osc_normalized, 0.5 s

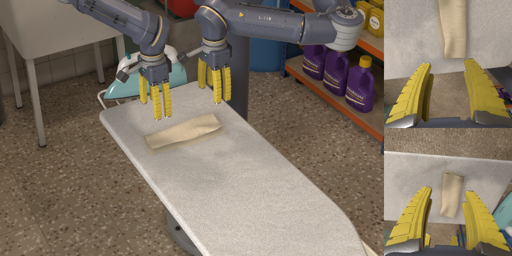R 650 -98 1017, 1 0 -100, -77 -63 -1, 71. L 542 45 1017, 1 0 -100, -77 -63 -1, 71. Camera 2051 336 2015, -79 -19 -59, -22 98 -2

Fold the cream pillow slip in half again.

[-0.011, -0.009, 0.018, 0.000, 0.000, 0.000, -0.29, -0.016, -0.011, -0.057, 0.000, 0.000, 0.000, -0.29]
